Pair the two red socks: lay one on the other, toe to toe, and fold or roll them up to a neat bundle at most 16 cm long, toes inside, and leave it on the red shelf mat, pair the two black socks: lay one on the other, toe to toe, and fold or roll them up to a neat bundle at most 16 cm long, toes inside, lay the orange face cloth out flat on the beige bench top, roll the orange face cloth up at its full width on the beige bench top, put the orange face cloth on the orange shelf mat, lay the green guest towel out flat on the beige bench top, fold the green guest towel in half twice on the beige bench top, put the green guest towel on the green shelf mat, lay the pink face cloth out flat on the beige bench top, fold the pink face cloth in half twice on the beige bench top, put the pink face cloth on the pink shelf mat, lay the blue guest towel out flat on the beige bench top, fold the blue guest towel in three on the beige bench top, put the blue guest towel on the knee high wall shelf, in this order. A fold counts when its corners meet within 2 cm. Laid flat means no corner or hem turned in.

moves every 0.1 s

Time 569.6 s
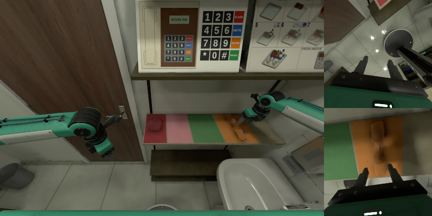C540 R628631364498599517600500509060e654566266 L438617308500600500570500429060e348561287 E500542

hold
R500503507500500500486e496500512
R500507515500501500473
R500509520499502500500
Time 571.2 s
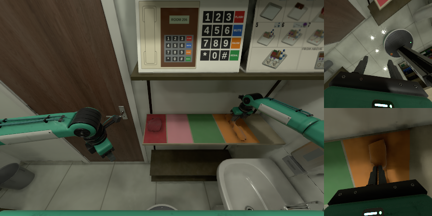C540 R628648384499599514600500504004e644575285 L438617308500600500570500429060e348561286 E500542

R500506498
R500506498e498500504
R500505499
R499502499
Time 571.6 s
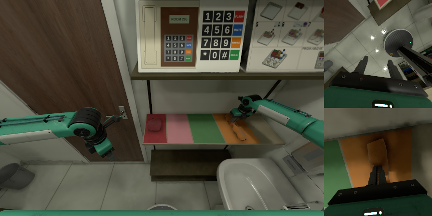C540 R628651384499599514600500504004e643575286 L438617308500600500570500429060e348561286 E500542

R499500499
hold
hold
hold
R500489498
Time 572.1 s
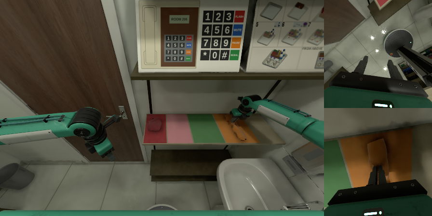C540 R628651384499599514600500504004e643575286 L438617308500600500570500429060e348561286 E500542

R500480498
R500476497
R499477495500500500515
R499479485
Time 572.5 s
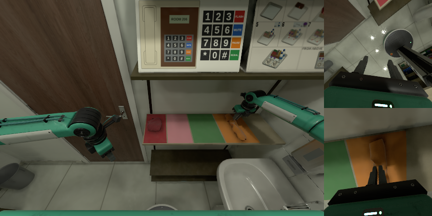C540 R628642383499599514600500504006e645572284 L438617308500600500570500429060e348561286 E500542

R499482476501498500529
R499483470
R499483469502498500515
R499484470502497501500
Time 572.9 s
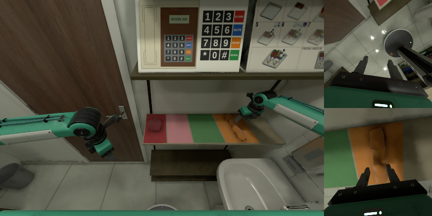C540 R628634370499599517600499507050e651568273 L438617308500600500570500429060e348561287 E500542

R498486472
R498491483500499500500
R499496494
hold
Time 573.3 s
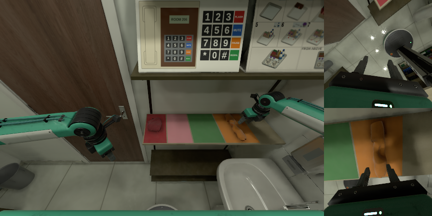C540 R628631364499599517600500509050e654566266 L438617308500600500570500429060e348561287 E500542

hold
R488496485498499500500
R477493471496498500500
R473491466496498499500
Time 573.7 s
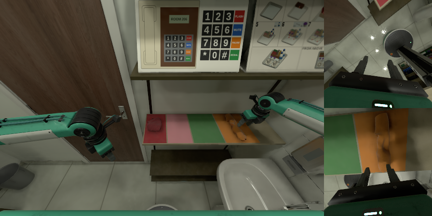C540 R622630357499599513599500511050e655565263 L438617308500600500570500429060e348561286 E500542

R473491467496498499500
R471493469495497500500e502494495
R468495472495497500505
R465495477496497500500
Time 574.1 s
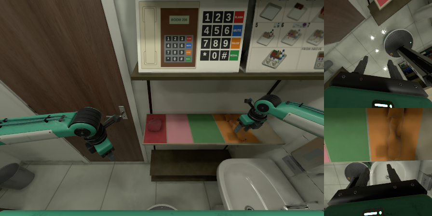C540 R609628345499600508599500515055e656563260 L438617308500600500570500429060e348561287 E500542

R462496481498497500500
R458497485499497500500
R456498488498497500500
R455499490498497500500
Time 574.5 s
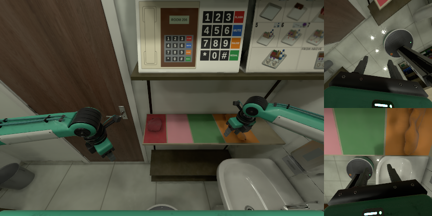C540 R591627339499600505598500519055e654565266 L438617308500600500570500429060e348561287 E500542

R455500490499497500500
R456500490499497500500e487505530
R456499490499497500504
R456498490499497500500
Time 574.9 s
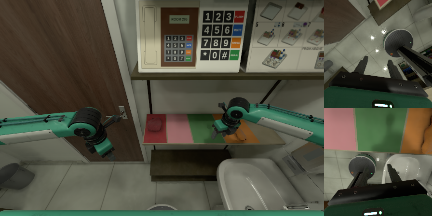C540 R574627336500600504597500523056e649568278 L438617308500600500570500429060e348561287 E500542

R455499489499497500500
R456499489499497500500
R456499489499497500500
R456499489499497500500e473507535
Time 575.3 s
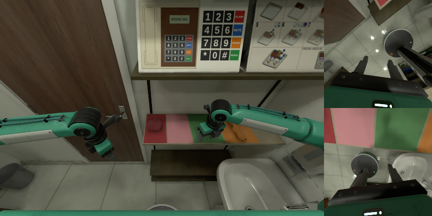C540 R553627331500600502596500528059e640572292 L438617308500600500570500429060e348561287 E500542

R455499490499497500500e470506536
R455499490499497500500e467507535
R456499489499497500504e465508533
R456499489499497500500e463507532
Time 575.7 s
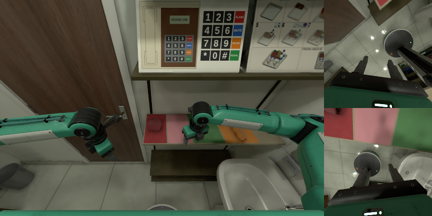C540 R533627327500600501595499532063e626575307 L439617308500600500570500429060e348561287 E500542

R459499490499497500500
R474499494499498500497
R492499497500499501500
R501500498
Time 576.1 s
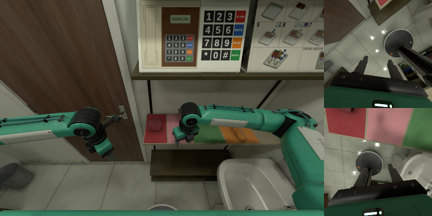C540 R524626325500600500594500534060e617577315 L439617308500600500570500429060e349561286 E500542

hold
hold
hold
hold
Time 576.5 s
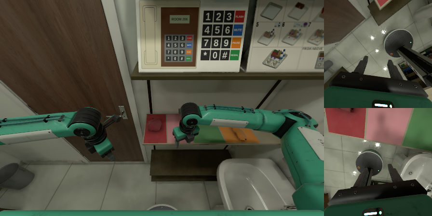C540 R524626325500600500594500534060e616577315 L439617308500600500570500429060e348561287 E500542

B498500504
B493501516
B486503532
B479504547
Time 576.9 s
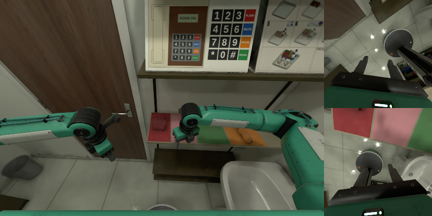C541 R524627324499600500594501534060e617577312 L438617307499600500570500429060e349560289 E500542

B473504558
B470505566
B469505568
B471504565
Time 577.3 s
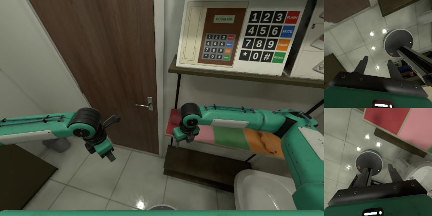C540 R525626325500600500594500534060e620577314 L439617308500600500570500429060e351561292 E500542

B474504558
B479504547
B486502531
B494501515
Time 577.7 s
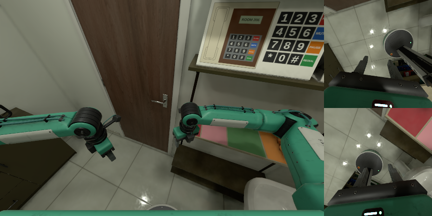C540 R525626326500600500594500534060e618577316 L439617308500600500570500429060e350561289 E500542

R503500501 B499501507
B500501510
B499501518
B499501527
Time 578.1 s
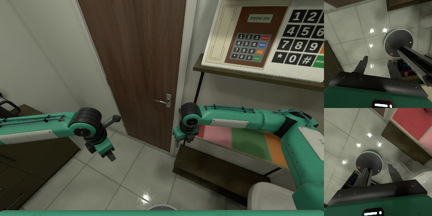C541 R524627325500600500594500534060e616577314 L438617308499600500570500429060e348561286 E500542

B499502535
B498503542
B497503549
B497503556
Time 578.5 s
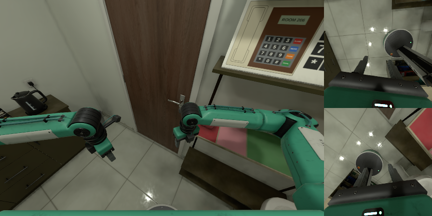C540 R524626325500600500594500534060e619577312 L439617308500600500570500429060e350561290 E500542

B498504562
B497504568
B496504573
B496504576
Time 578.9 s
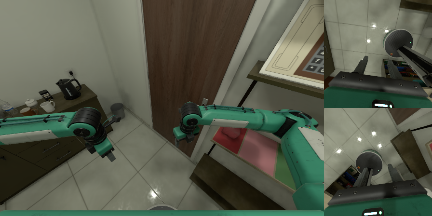C540 R524626325500600500594500534060e620577311 L439617307500600500570500429060e351561290 E500542

B497505579
B496505581
B496505582
B496505583
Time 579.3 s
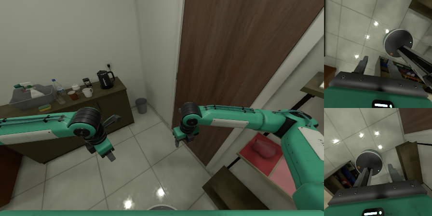C540 R524626325500600500594500534060e620577311 L439617308500600500570500429060e351561291 E500542

B496505583
B496505582
B496504579
B496504576
